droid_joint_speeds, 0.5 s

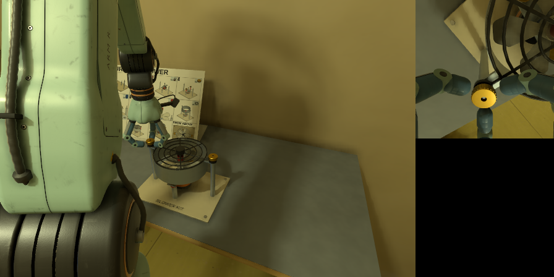R joints -28 17 117 -5 40 -171, 359 199 141, -1 0 -100, -92 -39 0, 34, tips 0 -25 132, 22 13 132, -21 12 132. Torso joints 280. Base. Camera -113 -190 526, 78 34 -53, 39 -92 0

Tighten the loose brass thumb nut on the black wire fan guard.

[0.00, 0.00, 0.00, 0.00, 0.00, 0.00, 0.84, 0.000, 0.010, 0.000, -0.009, -0.007, 0.000, 0.007, -0.004, 0.000, 0.000, 0.000, 0.000, 0.000]
